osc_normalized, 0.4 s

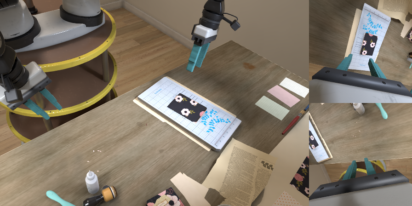R 455 -184 892, 0 34 -94, 0 -94 -34, 30. L 561 305 902, 6 -25 -97, 21 -94 26, 60. Camera 953 -294 1395, -48 51 -71, 66 74 9

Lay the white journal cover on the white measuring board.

done
